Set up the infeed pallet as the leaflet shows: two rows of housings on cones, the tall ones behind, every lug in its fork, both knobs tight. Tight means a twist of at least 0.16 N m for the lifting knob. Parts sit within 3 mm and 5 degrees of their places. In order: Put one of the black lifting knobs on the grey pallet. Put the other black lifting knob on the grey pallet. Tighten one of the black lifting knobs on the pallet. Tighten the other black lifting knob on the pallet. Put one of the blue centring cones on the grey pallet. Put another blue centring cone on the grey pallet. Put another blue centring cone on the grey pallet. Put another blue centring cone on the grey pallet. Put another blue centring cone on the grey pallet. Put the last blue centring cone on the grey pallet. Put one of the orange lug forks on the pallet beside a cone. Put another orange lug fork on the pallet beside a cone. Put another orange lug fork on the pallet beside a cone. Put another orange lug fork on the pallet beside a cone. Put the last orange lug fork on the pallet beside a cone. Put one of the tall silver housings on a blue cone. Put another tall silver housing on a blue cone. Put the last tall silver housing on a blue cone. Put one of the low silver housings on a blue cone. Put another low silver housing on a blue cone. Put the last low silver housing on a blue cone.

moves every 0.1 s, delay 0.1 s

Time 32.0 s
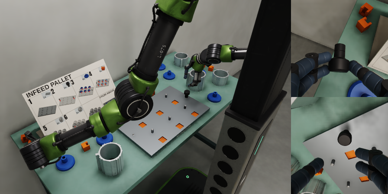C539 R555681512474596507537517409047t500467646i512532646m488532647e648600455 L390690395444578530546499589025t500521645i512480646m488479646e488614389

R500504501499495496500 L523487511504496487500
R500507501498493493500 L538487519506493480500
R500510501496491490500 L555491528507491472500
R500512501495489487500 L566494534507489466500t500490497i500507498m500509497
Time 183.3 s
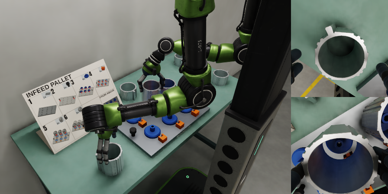C539 R504677491500600500594500534088t500449645i512554647m488553647e605619480 L461684399500600500519500598113t500566645i512435646m488436647e540618406

hold
R502498499
hold
R501500499 L502501500
R499504499 L503504501
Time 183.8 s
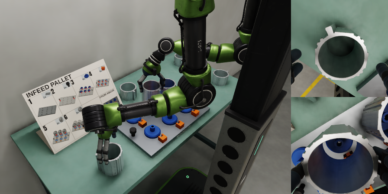C539 R504677490500600500594500534088t500449645i512554647m488553647e605619480 L461684399500600500519500598113t500566645i512435647m488436647e540618406

R499511499499501499500 L503510501500499501500
R499517499 L503516501
R500522499 L502520500
R501524499500500500500 L501521500
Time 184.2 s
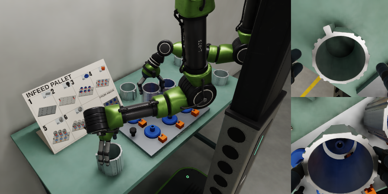C539 R503681490501600499594500534088t500449645i512554647m488553647e604620480 L462687400500600500519500598113t500566645i512435646m488436647e540618406

R502521499 L501519499
R502516500 L501515500
R501510500 L501510499
hold
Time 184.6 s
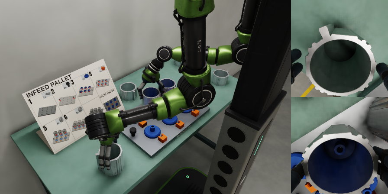C539 R503688490501600499594500534088t500449645i512554647m488553647e604620480 L462693400500600500519500598113t500566645i512435647m488436647e539618406

hold
hold
L501500500
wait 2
R501500499t500513500i500489500m500489500 L501500500t500492500i500509500m500507500
R501499499t500499500i500500501m500500501 L501501500t500488500i500512500m500511500
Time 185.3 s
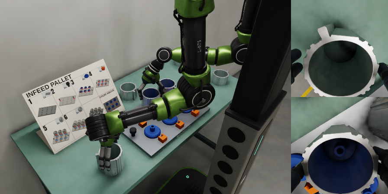C539 R503689490501600499594499534088t500449645i512554647m488553647e603620480 L462694400499600500519500598113t500566645i512435647m488436647e539618406

Rt500498500i500501500m500501500 Lt500488500i500512500m500511500
R501498500t500497500i500502500m500502500 Lt500488500i500512500m500511500
R501497500t500497500i500503500m500503500 Lt500499500i500501500m500504500
R501493500t500491500i500507500m500507500 L500499499t500491501i500506501m500505501
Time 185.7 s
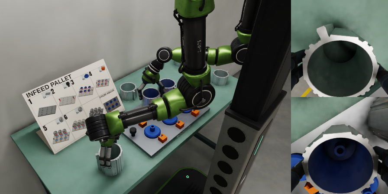C539 R503689490501600499594500534093t500446645i512556647m488556647e603620480 L462694400499600500519500598091t500555645i512447646m488447647e539618406

R501485499t500492500i500506500m500506500 L501495499t500481500i500514501m500512501
R502476501i500502500m500502500 L500489499500502500500t500472498i500520500m500518500
R507467510500503500500 L499478500500510501500t500474498
R512461523500506500500 L496466502498521505500t500474498i500523499m500521499
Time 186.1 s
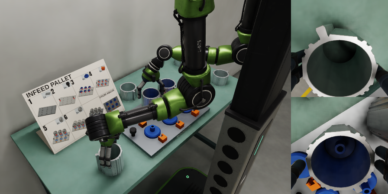C539 R503685490500600499594500534106t500438645i512562647m488562647e604620480 L462694400500600500519500598088t500553646i512447647m488447647e539618406

R520465541500510500500 L487456509495535514500
R526472555500512500500 L478453517491546524500
R531482565500513500500 L472458526490554528500
R533488569501514500500 L471466534489559527500
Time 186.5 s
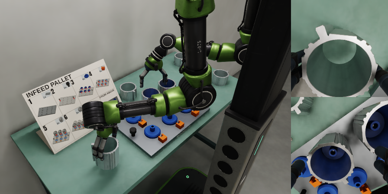C539 R508675501500600499597500525106t500438645i512561647m488561647e607619478 L457683402487599497548509588088t500552645i512447647m488447647e541618405

R534493571501514500500 L474475540487561524500
R533496572501514499500 L478481544486563521500
R533499572501514499500 L484485545485564518500
R533501573501514499500 L489488546483565515500
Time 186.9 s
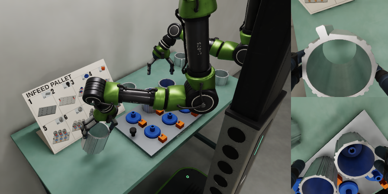C539 R518672522500600499599501511106t500438645i512561647m488561647e606619475 L448674413459591502585537539088t500552645i512447647m488447647e542618399

R534503572501514500500 L495490546482565513500
R534504573501514500500 L500492546481564511500
R534506572501514500500 L505492546480564509500
R534507572501514499500 L509493546479564507500
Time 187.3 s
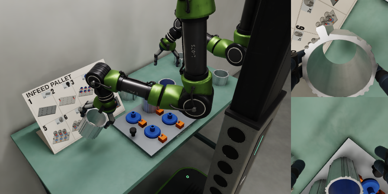C539 R528672545499600499600501495106t500438645i512561647m488561647e599620477 L444671428453586518580550468088t500552645i512448647m488447647e538618395

R534509572501514499500 L514494546478564505500
R533510572501514499500 L518494547477564503500
R533512572501514500500 L523495547477564500500
R533514571501514500500 L529496547476563498500
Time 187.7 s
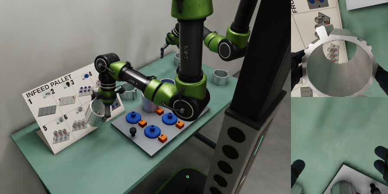C539 R538675568499600499598500480106t500438645i512561647m488561647e593620487 L448669443463589527534540415088t500552645i512448647m488447647e532619393

R533516570501514500500 L537497546475563495500
R533519569501514499500 L544499544474562493500
R532522568501515499500 L552503540475562491500
R531525565501514500500 L557507535476561490500
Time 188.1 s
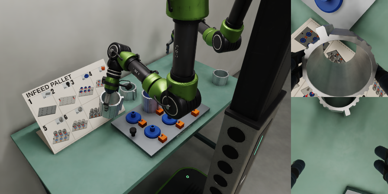C539 R548680591499600499594500465106t500438645i512561647m488561647e590617502 L458669458484597519470514406088t500552645i512448647m488447647e525620396

R527525557501513500500 L555511525482559493500
R522523546501510500500 L547514516490554496500
R516518532502508499500 L535514507496543498500
R510512519 L523512502500530499500
